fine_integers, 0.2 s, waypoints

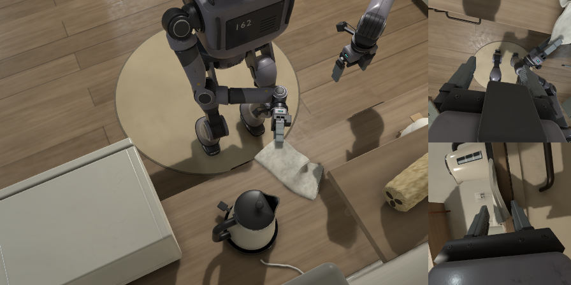R 495 -63 824, 87 -50 0, 0 0 -100, 46. L 458 184 1071, 0 0 -100, 0 -100 0, 94. Camera 979 -523 2121, -41 17 -90, 42 91 -2
49538,-6342,82371,-9233,15814,-15810,4588,45788,18447,107062,-31415,-4,7,9400

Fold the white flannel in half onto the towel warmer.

49539,-6335,82383,-9235,15806,-15819,3988,45788,18446,107062,-31416,-3,6,9400
